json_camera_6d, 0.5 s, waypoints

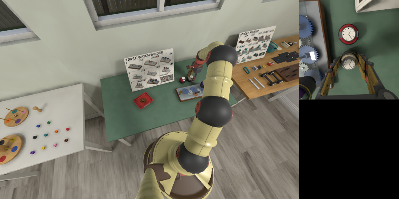R 395 -203 1074, 0 46 89, -24 -86 45, 57. Base. Camera 887, 0 -47 -88
{"arm": {"position": [0.395, -0.203, 1.074], "rotation": [-0.972, 0.209, -0.108, -0.235, -0.861, 0.452], "gripper": 0.057}, "base": [0.000, 0.000, 0.000]}

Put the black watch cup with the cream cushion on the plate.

{"arm": {"position": [0.394, -0.208, 1.066], "rotation": [-0.972, 0.208, -0.110, -0.235, -0.859, 0.454], "gripper": 0.051}, "base": [0.000, 0.000, 0.000]}
